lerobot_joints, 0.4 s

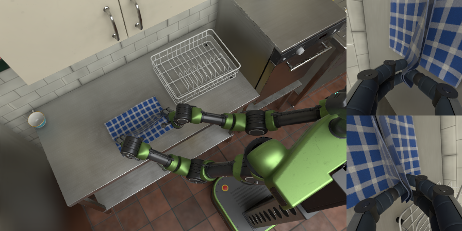R joints -54 49 55 -2 -91 49, 588 346 984, 76 16 -63, 65 -5 76, 0, tips 0 -4 145, 12 7 148, -12 3 147. L joints 45 27 95 3 -111 -37, 573 615 984, 76 14 -64, -64 -2 -77, 0, tips 0 8 145, 12 -4 147, -12 -4 146. Torso joints 608. Camera 12 596 2360, 36 -19 -91, -51 -86 -3
{"right_j1.pos": -54.0, "right_j2.pos": 49.1, "right_j3.pos": 55.2, "right_j4.pos": -2.4, "right_j5.pos": -91.3, "right_j6.pos": 49.4, "right_grip.pos": 0, "right_thumb_x.pos": 0.0, "right_thumb_y.pos": -3.8, "right_thumb_z.pos": 145.0, "right_index_x.pos": 11.5, "right_index_y.pos": 7.3, "right_index_z.pos": 147.5, "right_middle_x.pos": -11.5, "right_middle_y.pos": 3.0, "right_middle_z.pos": 146.6, "left_j1.pos": 44.7, "left_j2.pos": 27.1, "left_j3.pos": 94.9, "left_j4.pos": 3.2, "left_j5.pos": -111.0, "left_j6.pos": -36.7, "left_grip.pos": 0, "left_thumb_x.pos": 0.0, "left_thumb_y.pos": 8.3, "left_thumb_z.pos": 145.2, "left_index_x.pos": 11.5, "left_index_y.pos": -3.9, "left_index_z.pos": 147.1, "left_middle_x.pos": -11.5, "left_middle_y.pos": -4.2, "left_middle_z.pos": 146.3, "t1.pos": 607.8}

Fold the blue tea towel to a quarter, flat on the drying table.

{"right_j1.pos": -53.5, "right_j2.pos": 48.5, "right_j3.pos": 53.0, "right_j4.pos": 4.3, "right_j5.pos": -92.2, "right_j6.pos": 51.0, "right_grip.pos": 0, "right_thumb_x.pos": 0.0, "right_thumb_y.pos": 17.8, "right_thumb_z.pos": 132.9, "right_index_x.pos": 11.5, "right_index_y.pos": -11.6, "right_index_z.pos": 138.6, "right_middle_x.pos": -11.5, "right_middle_y.pos": -14.1, "right_middle_z.pos": 137.7, "left_j1.pos": 44.7, "left_j2.pos": 24.7, "left_j3.pos": 94.2, "left_j4.pos": -1.9, "left_j5.pos": -110.0, "left_j6.pos": -41.9, "left_grip.pos": 0, "left_thumb_x.pos": 0.0, "left_thumb_y.pos": -13.2, "left_thumb_z.pos": 133.6, "left_index_x.pos": 11.5, "left_index_y.pos": 14.4, "left_index_z.pos": 137.6, "left_middle_x.pos": -11.5, "left_middle_y.pos": 11.7, "left_middle_z.pos": 138.5, "t1.pos": 607.7}
